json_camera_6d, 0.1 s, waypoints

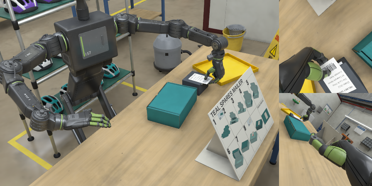R -175 149 1146, 54 62 57, 80 -59 -11, 22, tips 91 68 74, 21 104 125, 4 106 125, -13 107 122, -29 104 102. L 376 -74 1580, -46 46 76, -66 -75 5, 6, tips 15 -36 125, 24 -60 125, 6 -55 126, -10 -40 66, -22 -39 59. Base. Camera 1768, -7 -83 -55
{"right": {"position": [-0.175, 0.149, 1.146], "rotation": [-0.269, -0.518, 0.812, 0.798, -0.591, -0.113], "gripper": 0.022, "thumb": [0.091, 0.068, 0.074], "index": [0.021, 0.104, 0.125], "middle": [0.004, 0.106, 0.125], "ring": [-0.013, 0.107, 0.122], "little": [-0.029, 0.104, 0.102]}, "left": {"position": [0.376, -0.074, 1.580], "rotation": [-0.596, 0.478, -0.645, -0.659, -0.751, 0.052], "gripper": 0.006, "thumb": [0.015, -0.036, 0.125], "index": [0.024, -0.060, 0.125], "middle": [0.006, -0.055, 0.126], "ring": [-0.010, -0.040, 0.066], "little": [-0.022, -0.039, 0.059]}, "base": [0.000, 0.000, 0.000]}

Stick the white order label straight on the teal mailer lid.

{"right": {"position": [-0.175, 0.149, 1.146], "rotation": [-0.267, -0.523, 0.809, 0.800, -0.589, -0.117], "gripper": 0.022, "thumb": [0.092, 0.067, 0.074], "index": [0.021, 0.106, 0.124], "middle": [0.004, 0.107, 0.125], "ring": [-0.013, 0.107, 0.122], "little": [-0.028, 0.104, 0.102]}, "left": {"position": [0.376, -0.074, 1.580], "rotation": [-0.596, 0.478, -0.645, -0.658, -0.751, 0.051], "gripper": 0.000, "thumb": [0.016, -0.042, 0.123], "index": [0.024, -0.057, 0.125], "middle": [0.006, -0.050, 0.124], "ring": [-0.010, -0.040, 0.066], "little": [-0.021, -0.039, 0.059]}, "base": [0.000, 0.000, -0.001]}
